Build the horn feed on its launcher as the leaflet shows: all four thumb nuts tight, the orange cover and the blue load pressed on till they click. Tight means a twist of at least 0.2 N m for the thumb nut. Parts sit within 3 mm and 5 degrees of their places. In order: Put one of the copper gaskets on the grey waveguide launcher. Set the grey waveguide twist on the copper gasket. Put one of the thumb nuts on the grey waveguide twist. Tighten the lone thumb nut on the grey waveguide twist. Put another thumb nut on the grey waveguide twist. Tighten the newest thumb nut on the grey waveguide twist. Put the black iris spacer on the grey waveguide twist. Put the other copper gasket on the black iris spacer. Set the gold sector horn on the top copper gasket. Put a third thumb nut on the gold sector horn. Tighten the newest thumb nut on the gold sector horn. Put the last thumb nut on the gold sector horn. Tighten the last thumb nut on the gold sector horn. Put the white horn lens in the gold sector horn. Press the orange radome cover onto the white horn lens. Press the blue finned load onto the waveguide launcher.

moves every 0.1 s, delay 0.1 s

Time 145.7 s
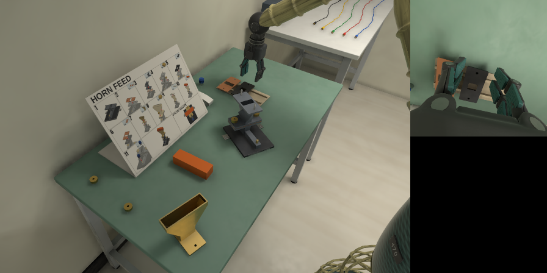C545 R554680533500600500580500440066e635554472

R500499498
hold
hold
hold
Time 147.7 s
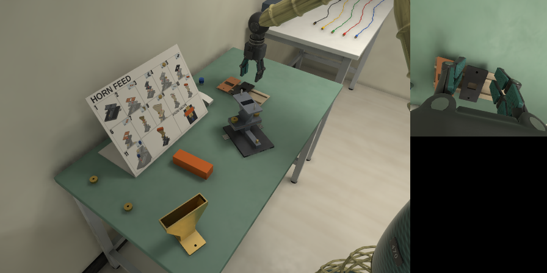C545 R554680533500600499580500440063e635555473

hold
hold
R500500500
hold
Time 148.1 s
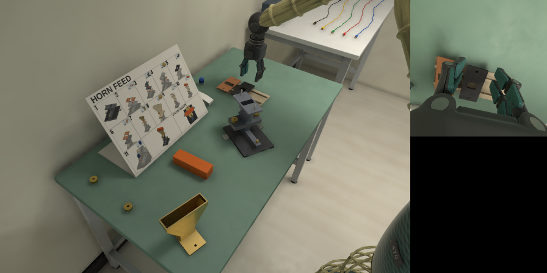C545 R554680533500600499580500440063e635555473

hold
hold
hold
hold
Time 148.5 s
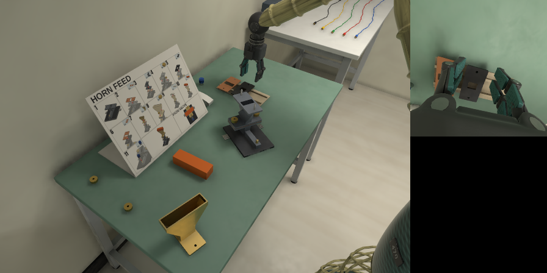C545 R554680533500600499580500440063e635555473

hold
hold
hold
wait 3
R500509499
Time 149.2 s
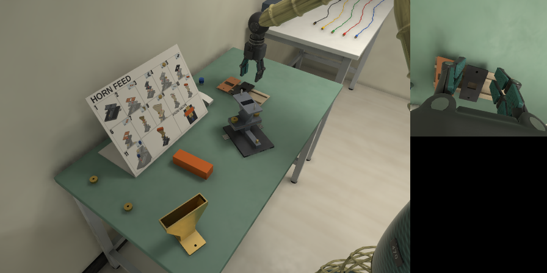C545 R554680533500600499580500440063e635555473

R500519499
R500520500
R500515500e498508505
R500510499e499506504
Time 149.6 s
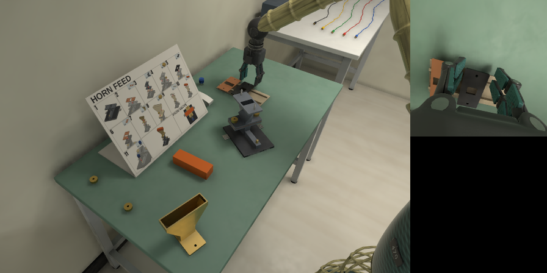C545 R554687533500600499580499440063e633559475

R500507498e499504503
hold
hold
hold
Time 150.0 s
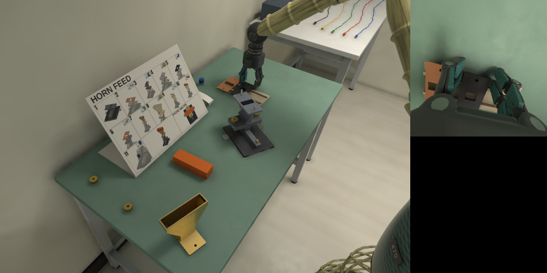C545 R554690533500600499580500440063e632559476

R500499499501500500484
hold
hold
hold
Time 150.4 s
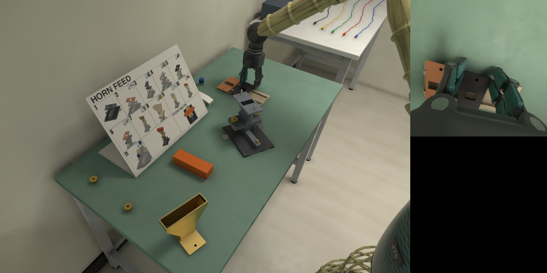C545 R554690532500600500580500440057e632559476

hold
hold
hold
hold
hold
